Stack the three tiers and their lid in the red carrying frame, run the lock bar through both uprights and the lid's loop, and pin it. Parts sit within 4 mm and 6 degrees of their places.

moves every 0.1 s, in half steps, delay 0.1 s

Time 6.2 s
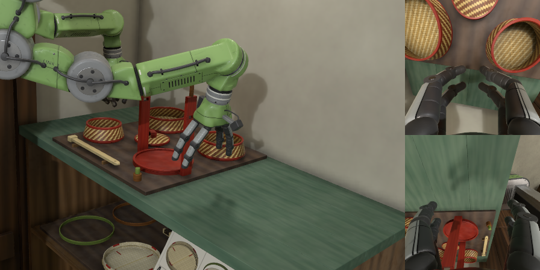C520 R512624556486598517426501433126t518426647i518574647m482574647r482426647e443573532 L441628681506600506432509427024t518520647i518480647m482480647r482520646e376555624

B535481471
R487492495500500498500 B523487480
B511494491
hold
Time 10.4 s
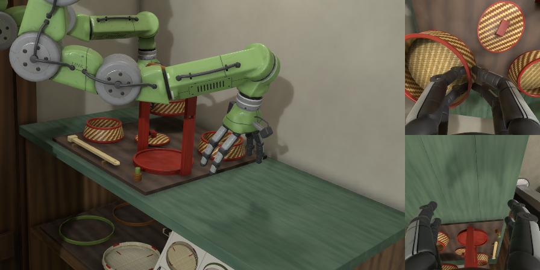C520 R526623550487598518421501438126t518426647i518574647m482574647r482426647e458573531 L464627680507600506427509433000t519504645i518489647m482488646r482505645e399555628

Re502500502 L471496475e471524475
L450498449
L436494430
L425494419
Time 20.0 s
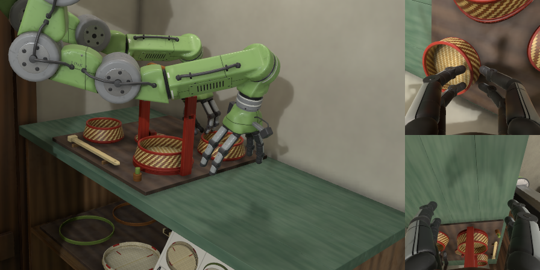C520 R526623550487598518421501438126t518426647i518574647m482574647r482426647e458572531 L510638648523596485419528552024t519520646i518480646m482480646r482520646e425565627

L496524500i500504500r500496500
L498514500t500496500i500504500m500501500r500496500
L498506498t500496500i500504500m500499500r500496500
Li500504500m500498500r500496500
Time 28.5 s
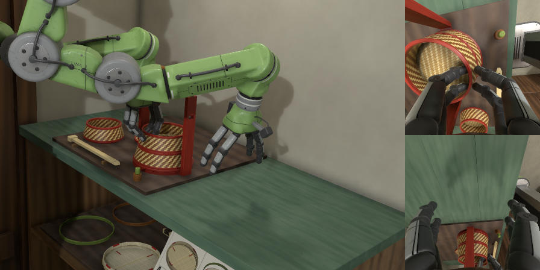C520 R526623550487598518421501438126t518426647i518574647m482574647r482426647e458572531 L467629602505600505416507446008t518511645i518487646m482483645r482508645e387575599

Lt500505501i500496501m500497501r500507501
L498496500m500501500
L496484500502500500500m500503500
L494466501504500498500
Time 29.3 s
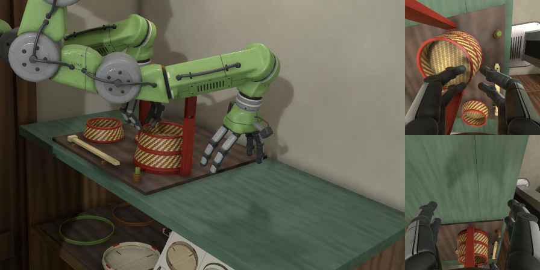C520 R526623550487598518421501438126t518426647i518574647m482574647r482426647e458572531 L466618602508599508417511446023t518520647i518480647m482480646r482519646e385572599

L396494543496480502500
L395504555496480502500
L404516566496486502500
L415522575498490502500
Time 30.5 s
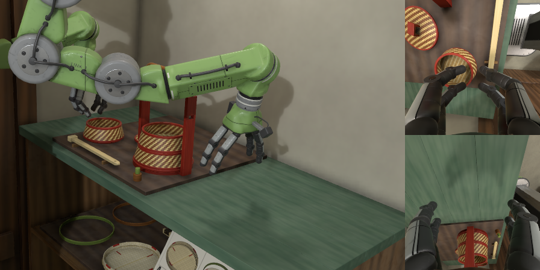C520 R526623550487598518421501438126t518426647i518574647m482574647r482426647e458572531 L422627643507600505427509433024t518520647i518480647m482480646r482519646e356580595

L494524505
hold
hold
hold
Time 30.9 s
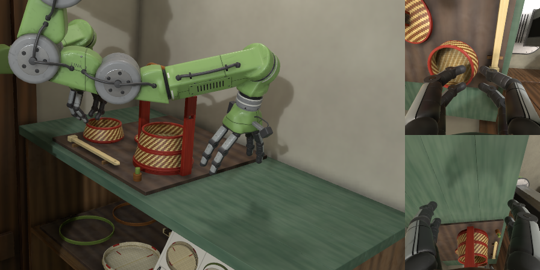C520 R526623550487598518421501438126t518426647i518574647m482574647r482426647e458572531 L420632646507600506427509433024t518520647i518480647m482480646r482519646e356582594

L500512498e500492500
L502526496
L502536496
L500540496500500500500t500497500i500503500m500502501r500498501
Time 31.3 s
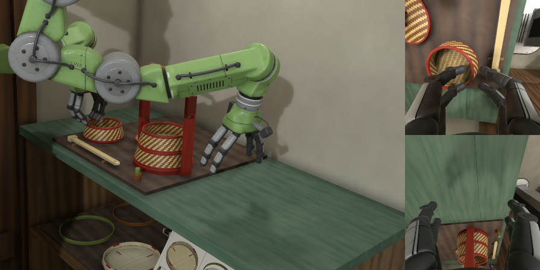C520 R526623550487598518421501438126t518426647i518574647m482574647r482426647e458572531 L421635645507600506427509433023t518520647i518480647m482480646r482519646e356581594

L500532498t500495500i500505500m500504501r500496501
L498524498t500495500i500506500m500504500r500495500
L498512500t500495500i500506500m500506500r500494500
L498506500t500495500i500506500m500506500r500494500
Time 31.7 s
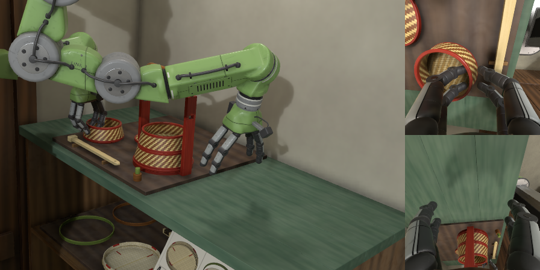C520 R526623550487598518421501438126t518426647i518574647m482574647r482426647e458572531 L421642645506600506427509433015t518515647i518484647m482483647r482516647e355583594

Lt500495500i500501500m500505500r500494500
Lt500495500m500506500r500494500
Lt500495500m500506500r500494500
Lt500499499i500504499m500503499r500497499
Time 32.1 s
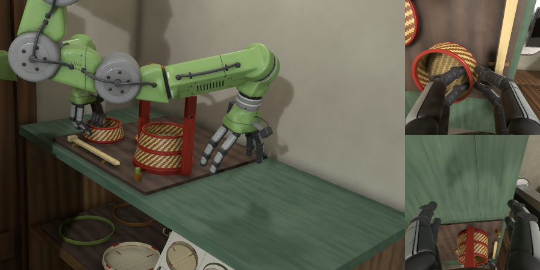C520 R526623550487598518421501438126t518426647i518574647m482574647r482426647e458572531 L421643645507600506427509433007t518510647i518487647m482489647r482510647e355584594

Lt500496498i500510497m500508496r500493496
Lt500493496i500515494m500513493r500488493
Li500512495m500512494r500488494
Lt500494497i500508496m500509495r500491496
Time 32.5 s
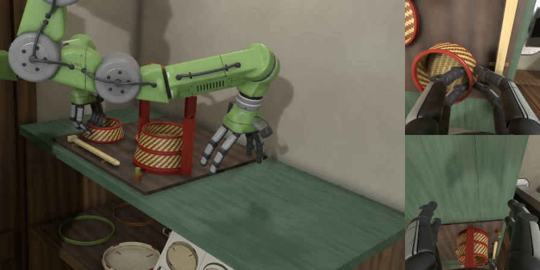C520 R526623550487598518421501438126t518426647i518574647m482574647r482426647e458572531 L421643645506600506427509433003t518508646i518489647m482490647r482508646e355584594

L498494498t500495498i500508497m500509496
L498488498
L500478500
L500468500
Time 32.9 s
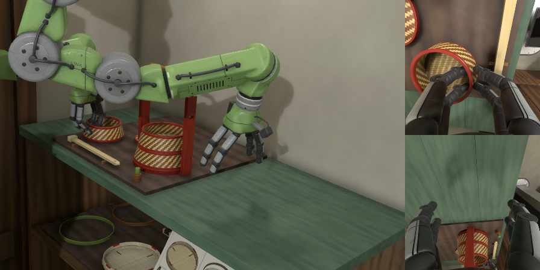C520 R526623550487598518421501438126t518426647i518574647m482574647r482426647e458572531 L421642645506600506427509433003t518508646i518489647m482490646r482508646e355583594

L500454500
L498444500t500494497i500510496m500511495r500491496
L498444500t500493496i500511495m500513494r500489495
L496456500t500492497i500512495m500514494r500488495
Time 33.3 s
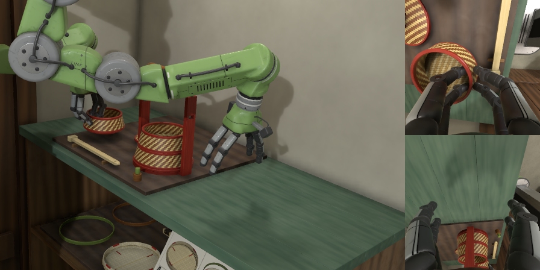C520 R526623550487598518421501438126t518426647i518574647m482574647r482426647e458572531 L421633645507600506427509433003t518508646i518489647m482490646r482508646e356580595

L498474500
hold
hold
hold
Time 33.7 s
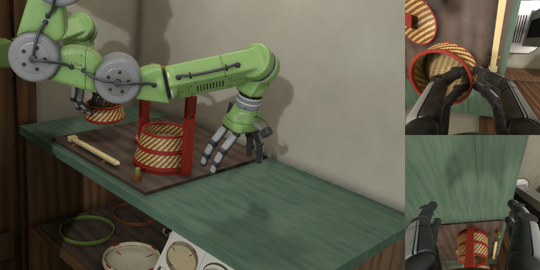C520 R526623550487598518421501438126t518426647i518574647m482574647r482426647e458572531 L421627645506600506427509433002t519508646i518489646m482490646r482508646e356578595

L494494485
Re500498500 L492486465502498498500e477508488
L489476435504498496500
L489470411503500494500
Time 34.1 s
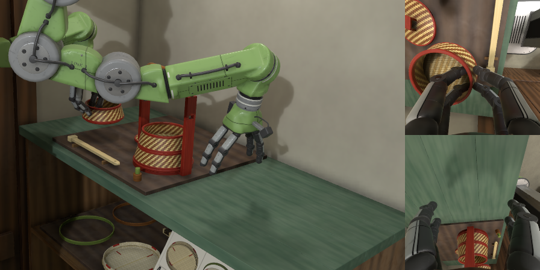C520 R526623550487598518421501438126t518426647i518574647m482574647r482426647e458572531 L421626642507600506427509432002t519507646i518489646m482490646r482507646e354578594

L495466396501502494500
L507468391501500494500
L527472393
L543478397
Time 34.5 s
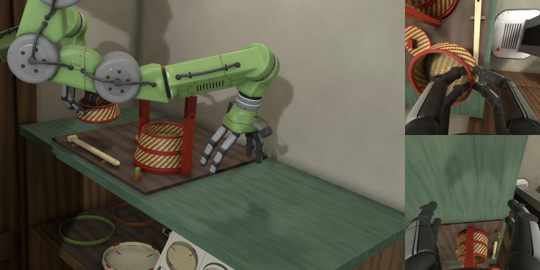C520 R526623550487598518421501438126t518426647i518574647m482574647r482426647e458572531 L420620622511599509428515433002t519507646i518489646m482490646r482507646e342577593

L558482403
L569484410
L577486413
L582488417
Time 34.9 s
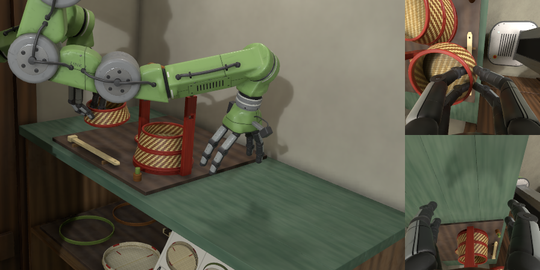C520 R526623550487598517421501438126t518426647i518574647m482574647r482426647e458572531 L431616603511599510428515432002t519507646i518490646m482490646r482507646e350575600

L587490430496502498500
L591492450
L593492484496500500500
L590492515496500500500
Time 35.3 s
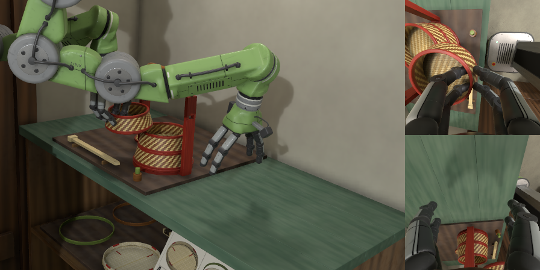C520 R526623550487598518421501438126t518426647i518574647m482574647r482426647e458572531 L449615589510599509427513433002t519507646i518490646m482490646r482507646e369572598

L585492539496500500500
L572494553496500500500
L553496549
L534498537498500498500
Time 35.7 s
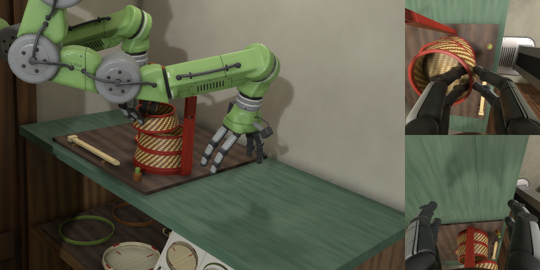C520 R526623550487598518421501438126t518426647i518574647m482574647r482426647e458572531 L467614594508600506427510432002t519507646i518490646m482490646r482507646e387570597

L516502520
L505504508
L498504502
hold
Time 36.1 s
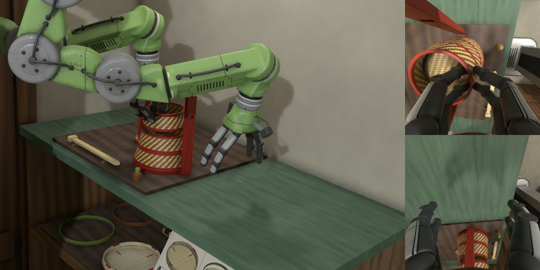C520 R526623550487598518421501438126t518426647i518574647m482574647r482426647e458572531 L472615599508600505427509432002t519507646i518490646m482490646r482507646e391570598

hold
hold
L498502504498500500500
L499506506494500503500
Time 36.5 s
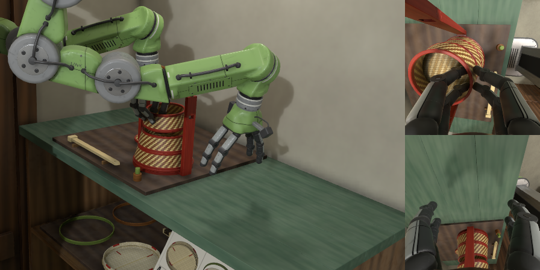C520 R526623550487598518421501438126t518426647i518574647m482574647r482426647e458572531 L472615599508600505427509432002t519507646i518490646m482490646r482507646e391570599

L498508504
L498508500
L498506498500500500500
L496504498
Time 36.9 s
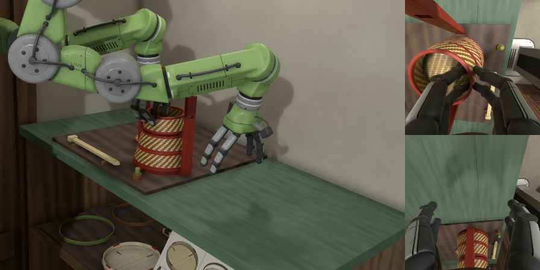C520 R526623550487598518421501438126t518426647i518574647m482574647r482426647e458572531 L472617600507600502427506432002t519507646i518490646m482490646r482507646e392570599

L496502500498500502500
L496502502496500504500t500494497i500509496m500510496r500492496
L500500504496500504500t500498499i500503499m500503499r500497499
Lt500501500i500499500m500499500r500501500
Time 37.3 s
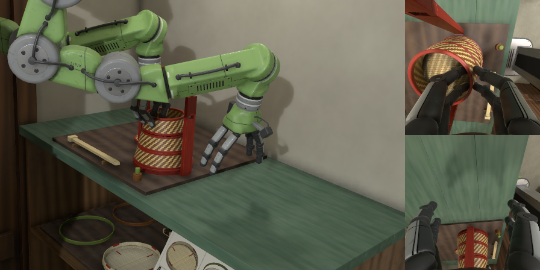C520 R526623550487598518421501438126t518426647i518574647m482574647r482426647e458572531 L472618600504600501427503432002t519507646i518489646m482490646r482508646e392570599

L500498502t500501500i500499500m500499500r500501500
Lt500502500i500498500m500498500r500502500
Lt500502500i500498500m500498500r500502500
Lt500506500i500495500m500495500r500506500
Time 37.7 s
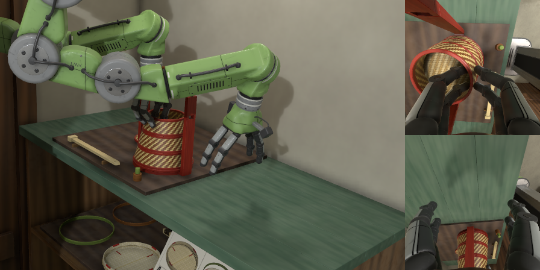C520 R526623550487598518421501438126t518426647i518574647m482574647r482426647e458572531 L472618600504600500427503432007t519510646i518487647m482488647r482510647e394569600

L496500500498500500500t500510500i500492500m500492500r500510500
Li500494500
Lm500496500
hold
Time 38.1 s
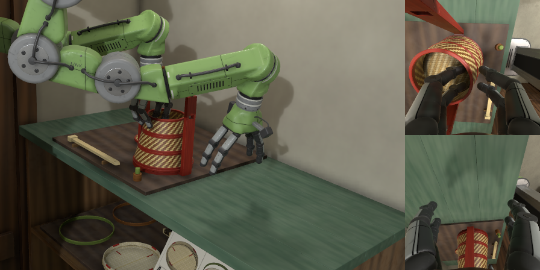C520 R526623550487598518421501438126t518426647i518574647m482574647r482426647e458572531 L472618600503600499427502432023t519519646i518480647m482481647r482519646e394569600

hold
L498496500502500500500
L496482498506500495500
L494466499511500491500
Re502498500 L488442497518500484500e475508489
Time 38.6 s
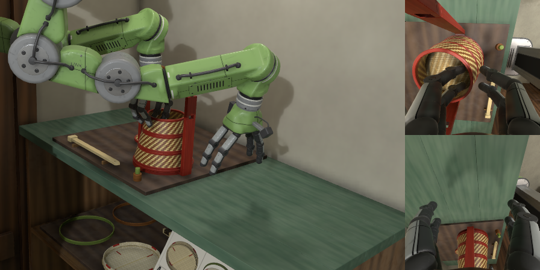C520 R526623550487598518421501438126t518426647i518574647m482574647r482426647e458572531 L472616600505600502427505432024t519520646i518480647m482480647r482520647e393569599

L478426498522502480500
L446438506514504482500
L415468517501504488500
L397498537489506493500
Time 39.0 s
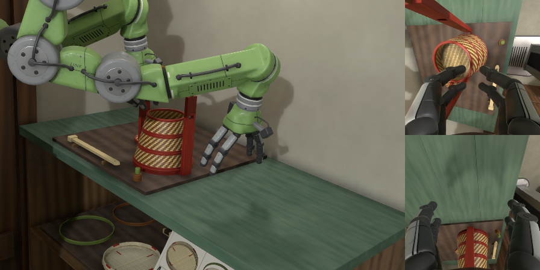C520 R526623550487598518421501438126t518426647i518574647m482574647r482426647e458571531 L465604601518598513428522435024t519520646i518480647m482480647r482520647e384570598

L399514553481510496500
L415524571477514496500
L435530585473514495500
L454538593471516493500
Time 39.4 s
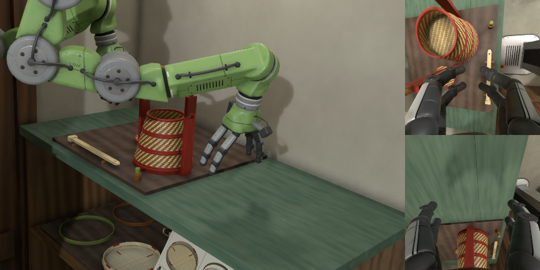C520 R526623550487598518421501438126t518426647i518574647m482574647r482426647e458571531 L447607612523597498424517438024t519520646i518480647m482480647r482520647e363574600

L470542596469516493500
L497542589469518493500
L521540582469518491500
L542540574469518489500
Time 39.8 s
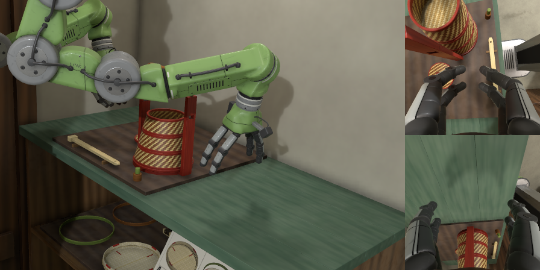C520 R526623550487598518421501438126t518426647i518574647m482574647r482426647e458571531 L444615630527592473417508445024t519520646i518480647m482480647r482520647e365576601

L554542569469516489500
L567542561469516491500
L574542556469518491500
L578540550471516489500
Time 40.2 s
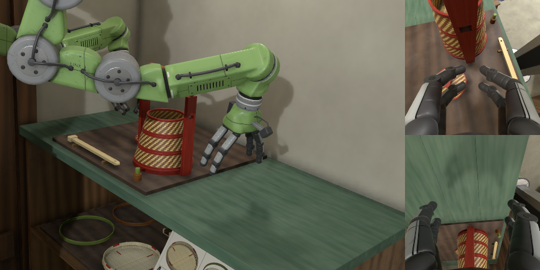C520 R526623550487598518421501438126t518426647i518574647m482574647r482426647e458571531 L456623644527581448411501455024t519520646i518480647m482480647r482520647e381575618

L573536545473514491500
L558528532479510492500
L540516520487508493500
L519514506
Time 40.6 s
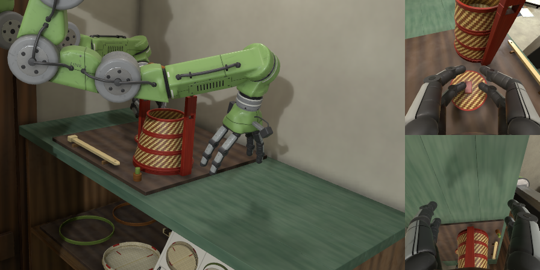C520 R526623550487598518421501438126t518426647i518574647m482574647r482426647e458571531 L469630652525567431407498465024t519520646i518480647m482480647r482520647e399571639

L506510499
hold
L498502496
hold
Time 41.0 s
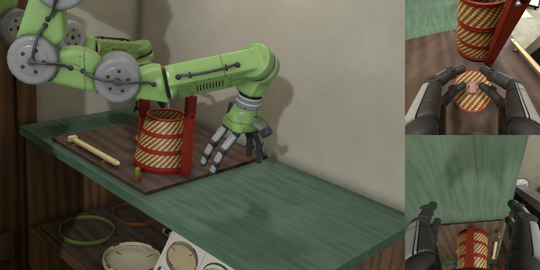C520 R526623550487598518421501438126t518426647i518574647m482574647r482426647e458571531 L471631652525567430406499466024t519520646i518480647m482480647r482520647e403570642

hold
hold
hold
L498506496498498500500e502492502
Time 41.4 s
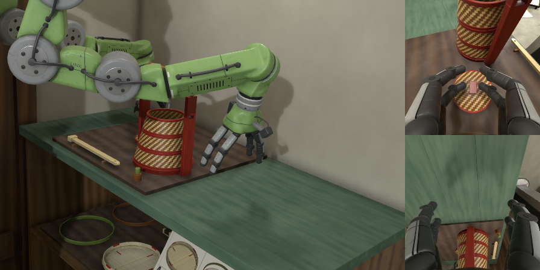C520 R526623550487598518421501438126t518426647i518574647m482574647r482426647e458571531 L471632652525567430406499465024t519520646i518480647m482480647r482520647e402571642

L495516494498494500500
L495526494
L496532496
L498526498
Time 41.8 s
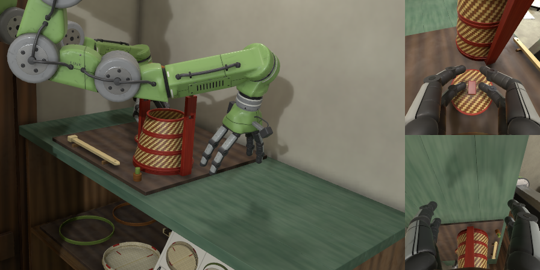C520 R526623550487598518421501438126t518426647i518574647m482574647r482426647e458571531 L471636651527566430407499463024t519520646i518480647m482480647r482520647e402571641

L498518500t500498500i500504500m500503500r500497500
L498510498t500495500i500506500m500505500r500495500
L498504498m500505500
Lt500495500i500506500m500505500r500495500
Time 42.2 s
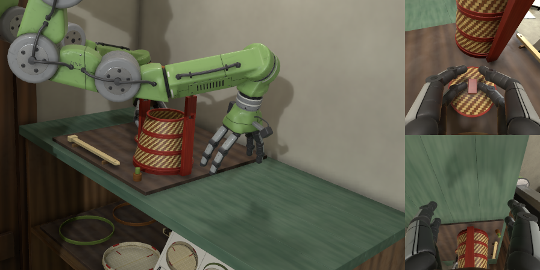C520 R526623550487598518421501438126t518426647i518574647m482574647r482426647e458571531 L471639651527566430407499463017t519517646i518484647m482483647r482517647e403572642

Lt500495500i500506500m500501500r500498500
Lr500500499
Lt500499500i500503499m500504499r500496499
Lt500497499i500506497m500510497r500491497
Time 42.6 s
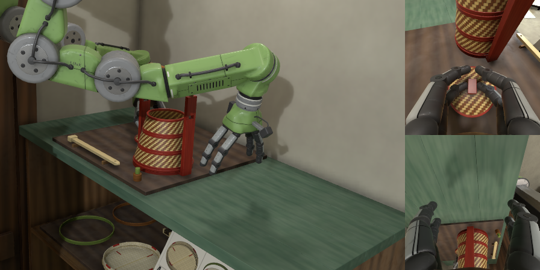C520 R526623550487598518421501438126t518426647i518574647m482574647r482426647e458571531 L471640651527566430407499463006t519511646i518490647m482484647r482516647e403573642

Lt500494497i500511494m500515494r500485495
Lt500492496i500512494m500517493r500484493
Lt500495497i500508496
L498494500
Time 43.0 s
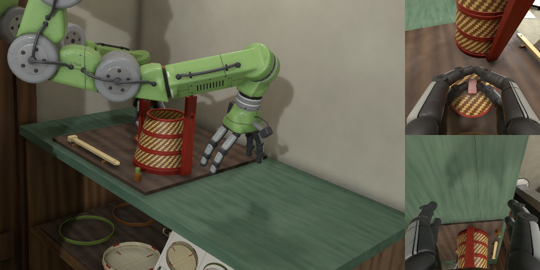C520 R526623550487598518421501438126t518426647i518574647m482574647r482426647e458571531 L471640651527566430407499463000t519508645i518496643m482486647r482515646e403573642

L498490500
L493480507
L483474514
L472470525
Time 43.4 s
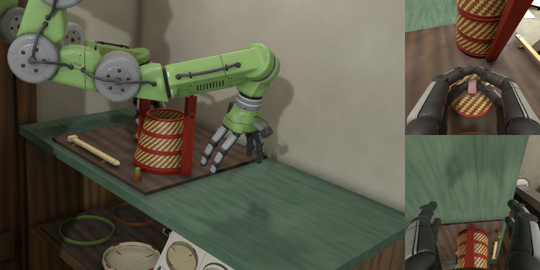C520 R526623550487598518421501438126t518426647i518574647m482574647r482426647e458571531 L470637652527567430407499463000t519508644i518496643m482486647r482514646e402572642

L465474530
L471480527500500500500
L478488518
hold
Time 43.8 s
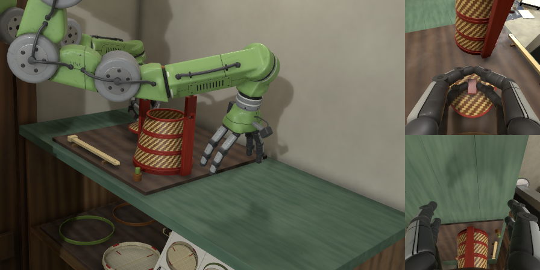C520 R526623550487598518421501438126t518426647i518574647m482574647r482426647e458571531 L465633658527567431407499463000t519508644i518496643m482486647r482514646e400569644

hold
hold
hold
hold
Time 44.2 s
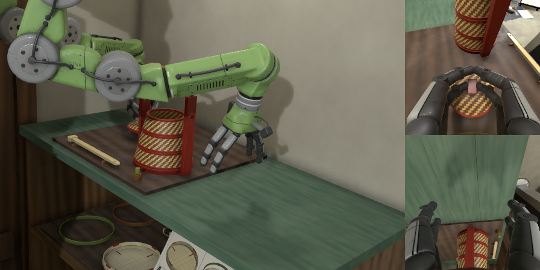C520 R526623550487598518421501438126t518426647i518574647m482574647r482426647e458571531 L464632659527567430407499463000t519508644i518496643m482486647r482514646e399569645

hold
hold
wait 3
B499500500
B498500500
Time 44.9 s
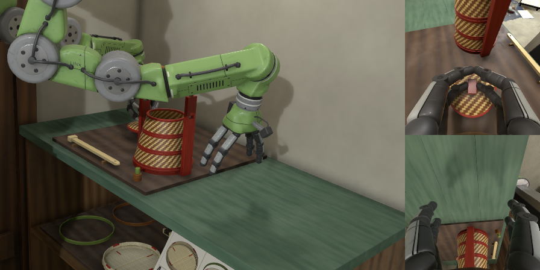C520 R526623550487598518421501438126t518426647i518574647m482574647r482426647e458571531 L464632659527567430407499463000t519508644i518496643m482486647r482514646e399569645

B496499500
B494499500
B492499500
B491500500
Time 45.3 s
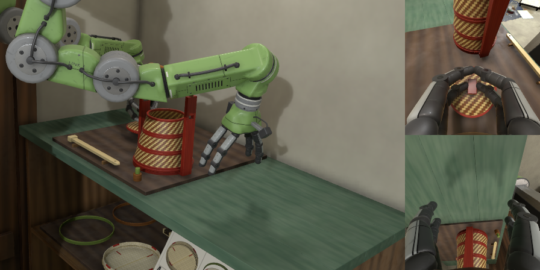C520 R525623549487598517421501438126t518426647i518574647m482574647r482426647e457571529 L463633658527567430407499463000t519508644i518496643m482486647r482514646e398569643

B491499500
B490499500
L498498500 B489499500
B489499500
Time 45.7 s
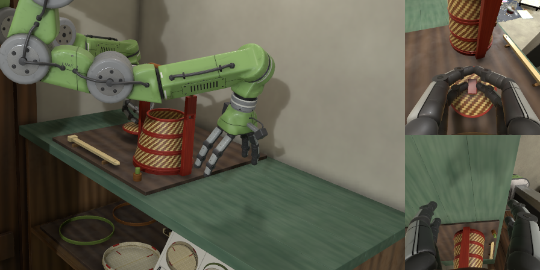C520 R523623546487598518421501438126t518426647i518574647m482574647r482426647e454571527 L460632655527567430407499463000t519508644i518496643m482486647r482514646e396569641

B490499500
B490499500
B490499500
B491499500
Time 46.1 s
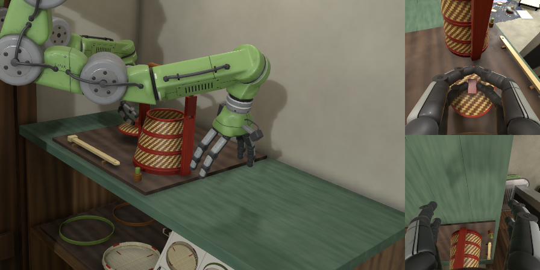C520 R520623543487598518421501438126t518426647i518574647m482574647r482426647e451571523 L457632651527567430407499463000t519508644i518496643m482486647r482514646e393569637

B493499500
B495500500
B496500501
hold
